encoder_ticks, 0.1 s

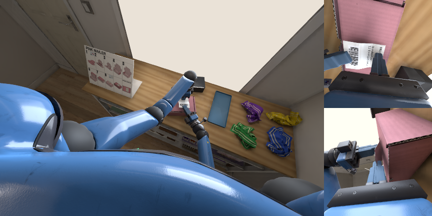R joints -8 -12 87 -70 32 -23, 512 -45 87, 79 61 -5, -5 -1 -100, 0. L joints -25 36 60 0 -97 -52, 589 -25 81, -1 1 -100, 98 21 0, 0. Torso joints 753. Camera 93 15 820, 45 11 -88, 24 -97 0
1960,1910,3040,1249,2411,1785,0,1759,2463,2726,2045,950,1451,0,753

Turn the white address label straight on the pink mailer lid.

1960,1912,3038,1250,2411,1784,0,1760,2461,2724,2045,954,1450,0,753
